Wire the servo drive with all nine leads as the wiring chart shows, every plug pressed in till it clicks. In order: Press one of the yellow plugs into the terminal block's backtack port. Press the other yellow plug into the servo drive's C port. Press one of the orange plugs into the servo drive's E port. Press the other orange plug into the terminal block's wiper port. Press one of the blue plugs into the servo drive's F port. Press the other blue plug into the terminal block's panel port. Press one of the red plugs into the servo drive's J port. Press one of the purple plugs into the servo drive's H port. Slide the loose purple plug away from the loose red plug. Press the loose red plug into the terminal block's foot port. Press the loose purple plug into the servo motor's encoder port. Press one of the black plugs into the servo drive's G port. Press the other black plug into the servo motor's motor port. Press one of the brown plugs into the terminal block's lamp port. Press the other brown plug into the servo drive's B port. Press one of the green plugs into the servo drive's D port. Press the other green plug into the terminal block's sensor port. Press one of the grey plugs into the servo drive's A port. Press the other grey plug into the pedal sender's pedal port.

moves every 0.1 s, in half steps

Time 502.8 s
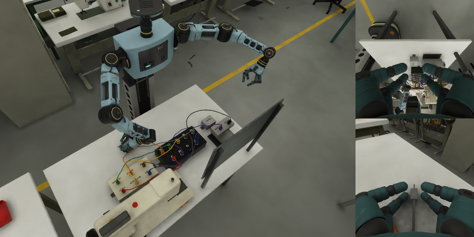C556 R431821411413549494492497600020t519481609i519518608m481521631r481479631e433732408 L634764502462587469560498420024t519520609i519480609m481479631r481521631e588711557

R501500498
hold
R500500500
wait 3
Rm500492500r500507500
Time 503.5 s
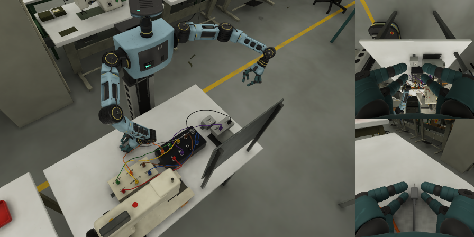C556 R431821411413549494492497600020t519481609i519518608m481521631r481479631e433732408 L634764502462587469560498420024t519520609i519480609m481479631r481521631e588711557

Rm500484494r500516494
Rm500484494r500516494
Rm500484493r500516493
Rm500484493r500516493
hold
Rm500485493
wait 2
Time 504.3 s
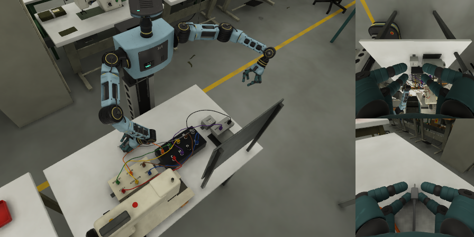C556 R431821411413549494492497600020t519481609i519518608m481513629r481486630e433732408 L634764502462587469560498420024t519520609i519480609m481479631r481521631e588711557

R493486506
R490470511
R489454519
R493444525499502497500
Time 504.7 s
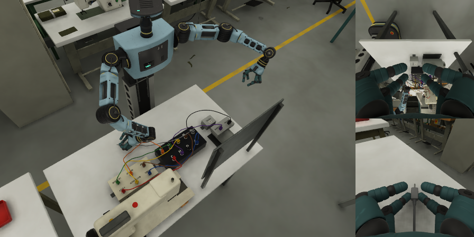C556 R430816413413550494491497600020t519481609i519518608m481513629r481486630e431729407 L634764502462587469560498420024t519520609i519480609m481479631r481521631e588711557

R512440532499504493500
R531440539498504486500
R554444550497506483500
R570448559496506480500
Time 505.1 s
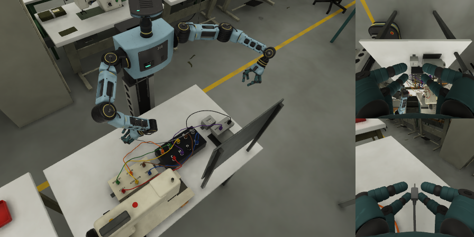C556 R436807420418556495493499600020t519481609i519518608m481513629r481486630e427724405 L634764502462587469560498420024t519520609i519480609m481479631r481521631e588711557

R579454568495508478500
R582458571495508478500e537488497
R579464568495508473500
R577468562495508469500
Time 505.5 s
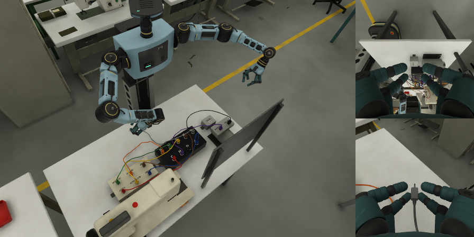C556 R450801431426567496497504600020t519481609i519518608m481513629r481486630e431721405 L634764502462587469560498420024t519520609i519480609m481479631r481521631e588712557

R577472558494510466500
R577474553493510464500
R578474550493512464500
R582476547494510462500
